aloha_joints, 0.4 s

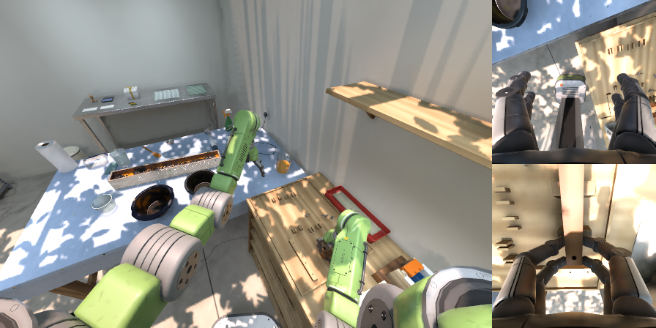R joints 32 -38 67 71 136 125 -97, 350 -369 73, 0 0 -100, -94 -35 0, 20, tips 18 -18 146, 18 18 146, -18 18 146, -18 -18 146. L joints -23 67 -11 62 107 163 -140, 635 -38 293, 0 0 -100, 0 -100 0, 126, tips 18 74 147, 18 -74 147, -18 -74 147, -18 74 147. Torso joints 831. Base. Camera 117 -7 833, 73 -4 -68, -6 -100 0
[-0.401, 1.167, -0.198, 1.088, 1.864, 2.841, -2.447, 1.00, 0.018, 0.074, 0.147, 0.018, -0.074, 0.147, -0.018, -0.074, 0.147, -0.018, 0.074, 0.147, 0.565, -0.661, 1.168, 1.247, 2.375, 2.179, -1.690, 0.16, 0.018, -0.018, 0.146, 0.018, 0.018, 0.146, -0.018, 0.018, 0.146, -0.018, -0.018, 0.146, 0.831, 0.000, 0.000, 0.000]

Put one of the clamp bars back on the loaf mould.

[-0.401, 1.166, -0.198, 1.088, 1.863, 2.842, -2.448, 1.00, 0.018, 0.074, 0.147, 0.018, -0.074, 0.147, -0.018, -0.074, 0.147, -0.018, 0.074, 0.147, 0.564, -0.667, 1.181, 1.249, 2.366, 2.193, -1.698, 0.04, 0.018, -0.001, 0.138, 0.018, -0.007, 0.135, -0.018, -0.007, 0.134, -0.018, 0.007, 0.134, 0.831, 0.000, 0.000, 0.000]
